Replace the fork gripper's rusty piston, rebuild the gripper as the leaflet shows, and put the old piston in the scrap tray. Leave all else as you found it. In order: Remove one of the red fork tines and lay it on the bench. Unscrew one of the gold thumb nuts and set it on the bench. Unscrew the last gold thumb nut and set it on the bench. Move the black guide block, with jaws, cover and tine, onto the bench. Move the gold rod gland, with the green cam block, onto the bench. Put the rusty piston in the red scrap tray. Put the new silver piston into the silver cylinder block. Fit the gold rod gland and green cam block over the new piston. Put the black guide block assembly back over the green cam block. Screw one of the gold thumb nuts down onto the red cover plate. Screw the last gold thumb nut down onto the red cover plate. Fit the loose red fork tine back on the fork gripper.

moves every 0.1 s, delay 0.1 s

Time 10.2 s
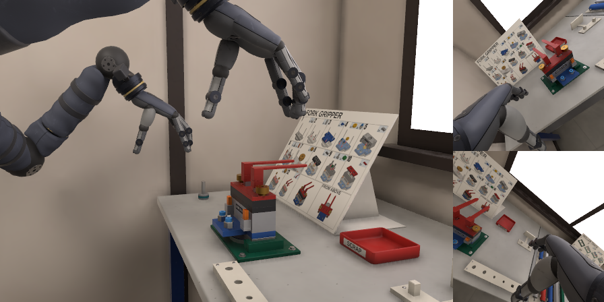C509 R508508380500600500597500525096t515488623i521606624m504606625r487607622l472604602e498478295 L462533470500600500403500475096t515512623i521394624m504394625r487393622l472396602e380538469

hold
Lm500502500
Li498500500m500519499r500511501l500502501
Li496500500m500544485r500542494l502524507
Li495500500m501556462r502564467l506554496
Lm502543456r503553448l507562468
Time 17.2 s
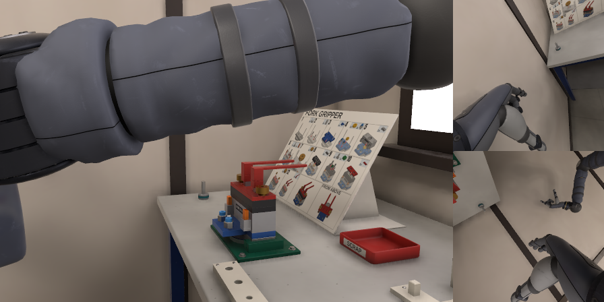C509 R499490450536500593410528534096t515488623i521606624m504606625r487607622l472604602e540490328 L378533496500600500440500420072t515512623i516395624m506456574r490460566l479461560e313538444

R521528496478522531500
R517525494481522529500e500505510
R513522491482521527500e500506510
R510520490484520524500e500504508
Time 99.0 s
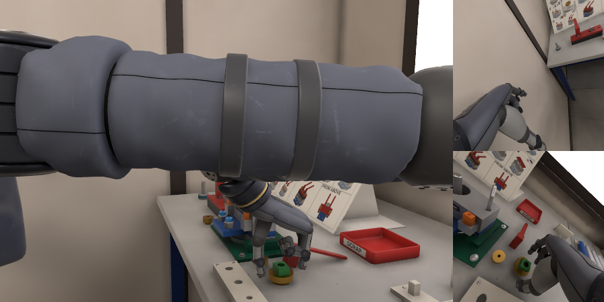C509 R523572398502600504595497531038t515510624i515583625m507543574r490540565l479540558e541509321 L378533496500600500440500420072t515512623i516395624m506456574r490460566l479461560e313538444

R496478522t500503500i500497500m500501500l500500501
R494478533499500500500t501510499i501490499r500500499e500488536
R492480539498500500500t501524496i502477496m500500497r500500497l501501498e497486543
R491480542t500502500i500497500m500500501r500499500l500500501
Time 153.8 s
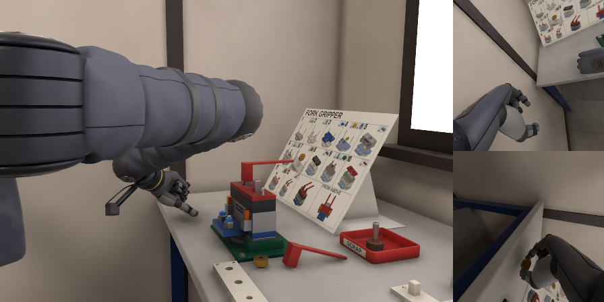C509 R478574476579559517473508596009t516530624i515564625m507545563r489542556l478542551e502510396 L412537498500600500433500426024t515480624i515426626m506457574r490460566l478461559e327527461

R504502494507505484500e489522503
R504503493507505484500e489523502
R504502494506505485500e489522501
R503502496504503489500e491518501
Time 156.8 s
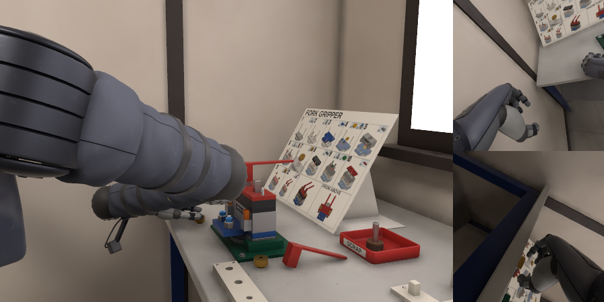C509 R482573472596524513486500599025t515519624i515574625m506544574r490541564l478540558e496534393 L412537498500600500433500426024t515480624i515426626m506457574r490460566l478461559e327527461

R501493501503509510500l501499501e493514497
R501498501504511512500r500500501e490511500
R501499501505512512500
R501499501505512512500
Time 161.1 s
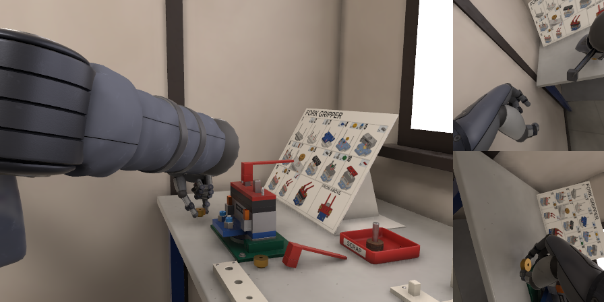C509 R484570472531591471569500572010t515529624i515564625m507544568r490540561l479539555e494521398 L412537499500600500433500426024t515480624i515426626m506457574r490460566l478461559e327527461

R528460485500516500500t501513496i501487496m500500497r500501497l500501498e514464497
R531459484500518500500t501516495i502484495m500500497l500501498e513464496
R531459484499518500500t501519494i503481493r500501498e510463494
R531465484499518500500t502522493i504478492m500501498l500501499e508464493
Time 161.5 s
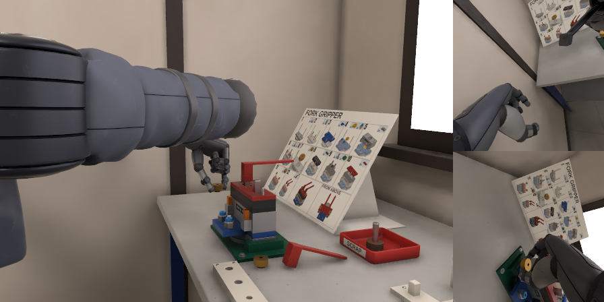C509 R496553466523591465584499555010t515529624i515564625m507544565r490541557l478541552e501506397 L412537498500600500433500426024t515480624i515426626m506457574r490460566l478461559e327527461

R530472484500517500500t503525491i505476490r500501499e507466492
R521485488500512500500t503528490i505473489r499501499e504478495
R512497493500507500500t503528488i503471487e502490497
R505502498500503500500t504521493i499478492r500501499 L500500500
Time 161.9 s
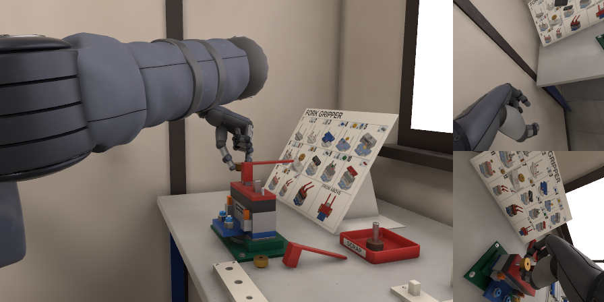C509 R508541459514591460594500533009t514530624i520564625m507545563r490542556l478542551e504493393 L412537498500600500433500426024t515480624i515426626m506457574r490460566l478461559e327527461

Rt504513496i500486496r500501499l500501499
R500500500499500500500t504511497i500487496
hold
R500500500500500500500l501500500
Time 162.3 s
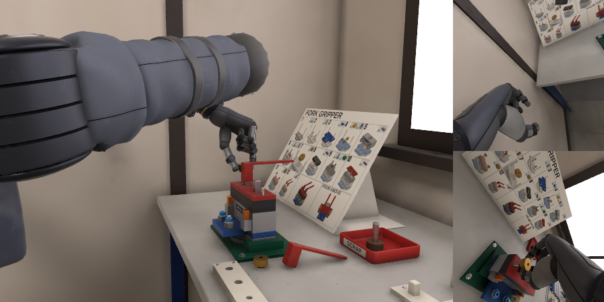C509 R509542458513591460595500531010t516530624i515564625m507545563r490543555l478542550e504492393 L412537498500600500433500426024t515480624i515426626m506457574r490460566l478461559e327527461

hold
hold
R500503499t500512497
R500506498
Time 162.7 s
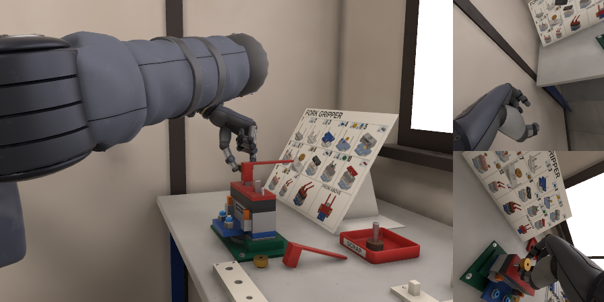C509 R509542458513591460595500531010t517529624i515564625m507545563r490543555l478542550e504492393 L412537498500600500433500426024t515480624i515426626m506457574r490460566l478461559e327527461

R500508499
R500508500
R499508500t499513496
R499507500
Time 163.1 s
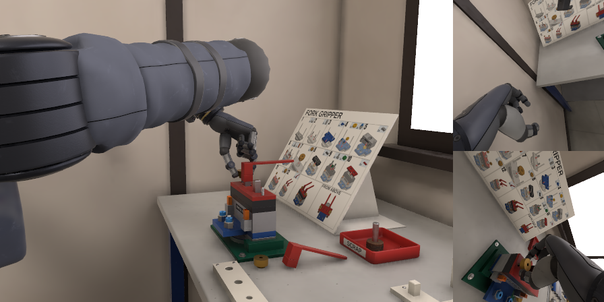C509 R509545458513591460595500531010t517529624i515564625m507545563r490543555l478542550e504494393 L412537498500600500433500426024t515480624i515426626m506457574r490460566l478461559e327527461

hold
hold
R500500499
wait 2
Rt500506498i501493498
Rt500499500i500499500
Rt500498500i500501500
Rt500497500i500503500
hold
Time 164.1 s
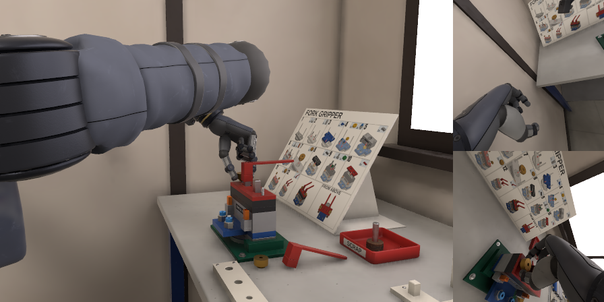C509 R509547458513591460595500531012t516528624i515565626m507545563r490543555l478542550e504495394 L412537498500600500433500426024t515480624i515426626m506457574r490460566l478461559e327527461

R499499500
R493500501i500501500m500499502r500499502l500499501
R488501501m500499506r500499504l500499503
R493501494r500499503l500499503e502494498
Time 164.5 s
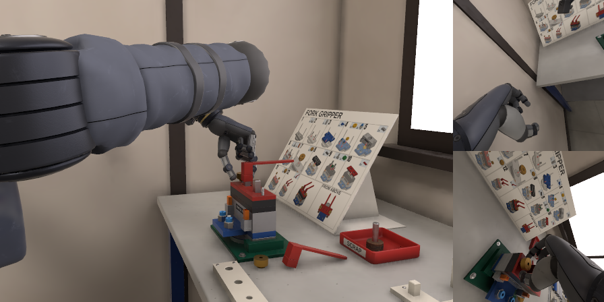C509 R508547458513591460595500530016t515526624i515569626m507545563r490543555l478542550e504495394 L412537498500600500433500426024t515480624i515426626m506457574r490460566l478461559e327527461

R502500487m500500505e510487491
R513500492i501492499r500500502l500500502
R520500502i501492499
R513500512i500498500m500500502
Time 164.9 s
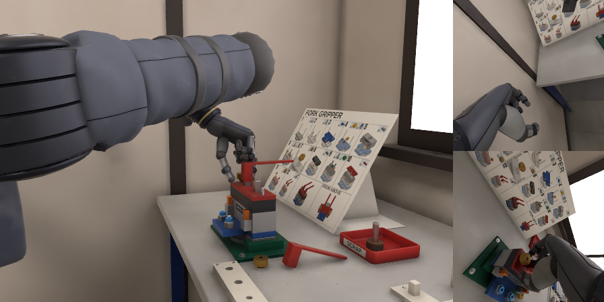C509 R509547455513591460595500531016t515526624i515569626m507544569r490542559l478541553e506492392 L412537498500600500433500426024t515480624i515426626m506457574r490460566l478461559e327527461

R502500518r500500502l500500502
R498500521t502504500i499502500m500500502
R497499520t505508500i500501500r500500502e481510513
R485500508t505510500
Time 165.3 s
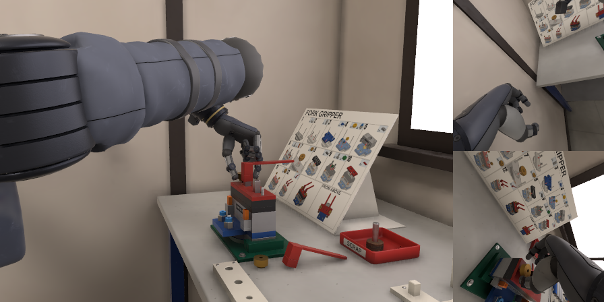C509 R511547462512590459595501531023t512518625i515568625m507544571r490542561l478541556e501494396 L411537498500600500433500426024t515480624i515426626m506457574r490460566l478461559e327527461

R473501493t503508499m500500501r500499501l501499501
R483499486t500501500m499500502r500500502
R501498484t499498500r500500502
R509500482500501500500r500500502l500500501e518492487
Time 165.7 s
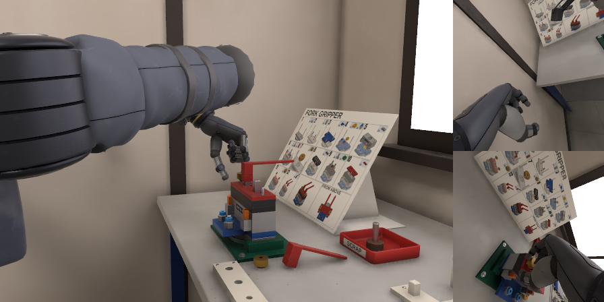C509 R504547462513591460595500531013t517528624i515569625m507544572r490542563l478541557e500496397 L412537498500600500433500426024t515480624i515426626m506457574r490460566l478461559e327526461

R512500479m500500501r500499501l500500501e518489486
R516500485i498494499r500499501e512493491
R519499500i499493499e503497497
R512500513i499498500r500499501l500499501
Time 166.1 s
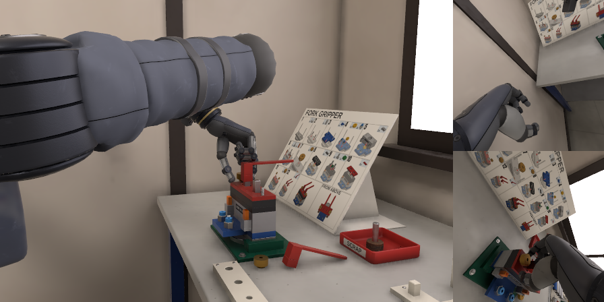C509 R509547455513591460595500531016t516525624i515570626m506543574r490541565l478540558e507492392 L412537498500600500433500426024t515480624i515426626m506457574r490460566l478461559e327527461

R502501520
R498500522l501499501
R497499519t505508499e481512513 L500500500
R485500507t504511499 L500500500
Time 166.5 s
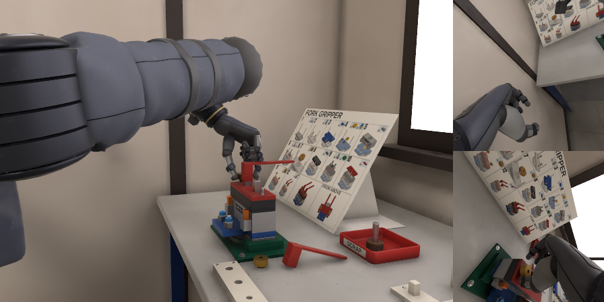C509 R511547462512591460595500530024t512517625i515569626m506543574r490540566l478539559e501494396 L412537498500600500433500426024t515480624i515426626m506457574r490460566l478461559e327527461

R473501493t502506499 L501500500
R483499486t500501500
R501499484t499498500
R510500481i500499499e519491486
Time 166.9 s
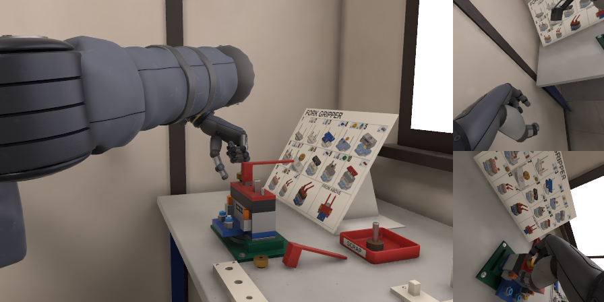C509 R503547462513591461595499531014t516527624i515569626m506543574r490540566l479539559e500496397 L412537498500600500433500426024t515480624i515426626m506457574r490460566l478461559e327527461

R511500478e518488486
R515500486i500494499e511493492
R519499501i500493499
R512500514i500498500
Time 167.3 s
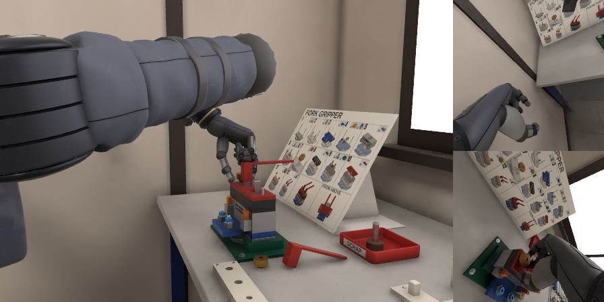C509 R509547455513591460595500531017t515525624i515570625m506544574r490540566l479539559e507492392 L412537498500600500433500426024t515480624i515426626m506457574r490460566l478461559e327527461

R502501519
R499500521t503504500
R497500519t506509499e481510513
R484500508t506511499e489508507
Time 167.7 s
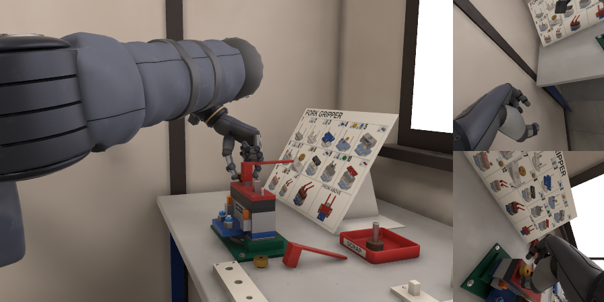C509 R511547462512591460595500530024t511517625i516568625m506544574r490540566l479539559e501494396 L412537498500600500433500426024t515480624i515426626m506457574r490460566l478461559e327527461

R473501494t503508499i499501500
R484500486t500501500
R501499483t499498500
R509499481e518492488
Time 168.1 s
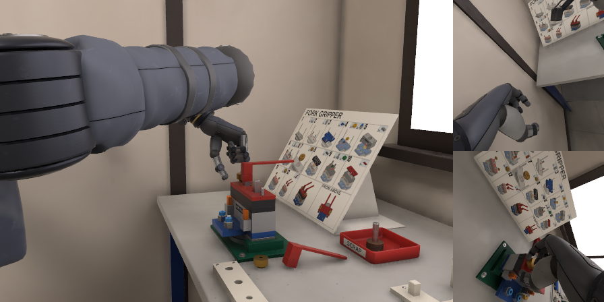C509 R503547462513591460595500531014t517527624i515569625m506544574r490540566l479539559e500496397 L412537498500600500433500426024t515480624i515426626m506457574r490460566l478461559e327527461

R512500479i499497500e517488487
R516500487i499493499e511493492
R519499501i500493499
R512500513i500498500
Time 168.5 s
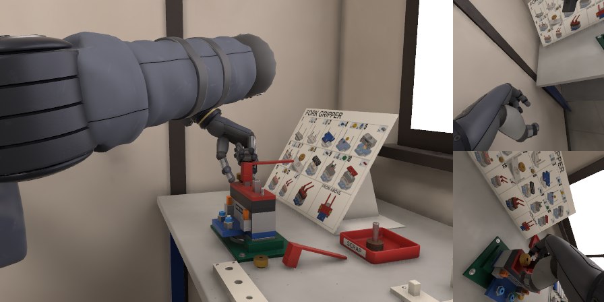C509 R509547455513591460595500530016t516525624i515570626m506543574r490540566l479539559e507493392 L412537498500600500433500426024t515480624i515426626m506457574r490460566l478461559e327527461

R502501519
R499500521i500501500
R497499519t505509500e481510513
R484500508t504511500
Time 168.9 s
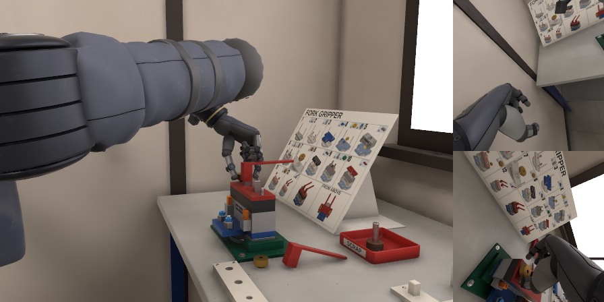C509 R511547462513591460595500530024t512517625i515568626m506543574r490540566l479539559e501494396 L412537498500600500433500426024t515480624i515426626m506457574r490460566l478461559e327526461

R473501494
R483499486t500501500
R501499483t499498500
R510500481e518492488
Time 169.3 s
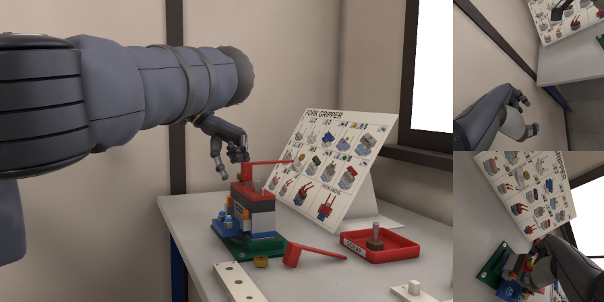C509 R503547462513591460595500531014t516527625i516569625m506544574r490540566l479539559e500496397 L412537498500600500433500426024t515480624i515426626m506457574r490460566l478461559e327526461

R512500479i498497500e517488487
R515500487i499493500e512493490
R519499501i500493499
R512500514i500498500
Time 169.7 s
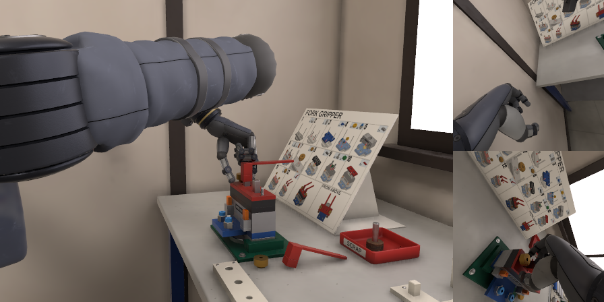C509 R509547455513591460595500531017t515525625i515570626m506543574r490540566l479539559e507493392 L412537498500600500433500426024t515480624i515426626m506457574r490460566l478461559e327527461

R502501519
R499500521i500501500
R497499519t505509499e481510513
R485500508t505511499
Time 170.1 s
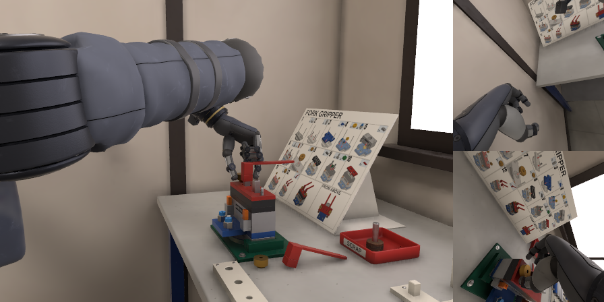C509 R511547462512591460595500530024t512517625i515568626m506543574r490540566l479539559e501494396 L412537498500600500433500426024t515480624i515426626m506457574r490460566l478461559e327527461

R473501494t503509498
R483499486t501501500
R501498483t499498500e515493491
R509500481e518488486
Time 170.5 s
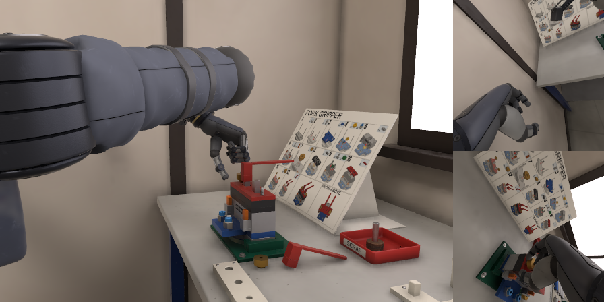C509 R503547462513591460595500531013t516528624i516569625m506544574r490540566l479539559e500496397 L412537498500600500433500426024t515480624i515426626m506457574r490460566l478461559e327526461

R510500479e517491488
R509499487i498493499
R509499500i499492499
R506500505i500497499
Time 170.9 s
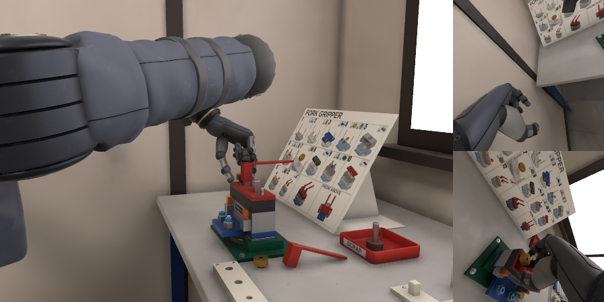C509 R508547455513591460595500531017t515525624i515570626m506543574r490540566l479539559e506493392 L412537498500600500433500426024t515480624i515426626m506457574r490460566l478461559e327526461

Ri501500500
R501500500i500501500
hold
hold
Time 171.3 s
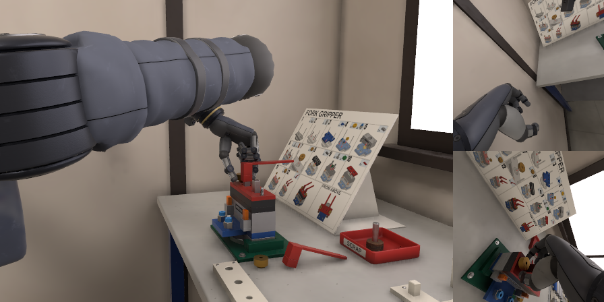C509 R509547457513591460595500530016t515525624i515568625m506543574r490540566l479539559e506493392 L412537498500600500433500426024t515480624i515426626m506457574r490460566l478461559e327526461

hold
R506501500
R510500500
R506500507
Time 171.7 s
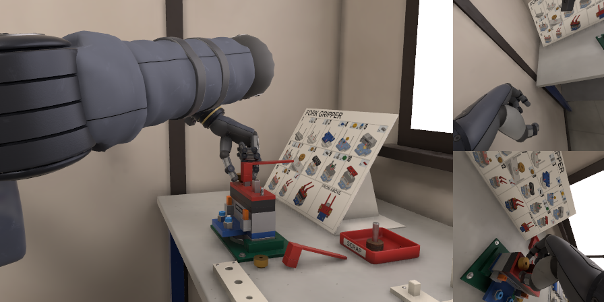C509 R509547457513591460595500530016t515525624i515568625m506543574r490540566l479539559e506493392 L412537498500600500433500426024t515480624i515426626m506457574r490460566l478461559e327526461

R500500516
R498500521t502505500
R497499520t504508499e481509513
R485500507t504511499
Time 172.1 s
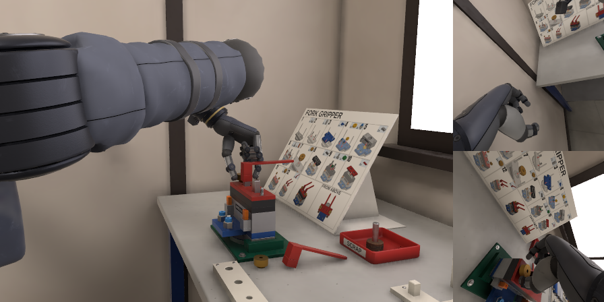C509 R511547462513591460595500530024t512517625i515568625m506544574r490540566l479539559e501495395 L412537498500600500433500426024t515480624i515426626m506457574r490460566l478461559e327526461

R473501493
R482499486t500501500
R500499484t500498500e514493491
R509500481e517489488
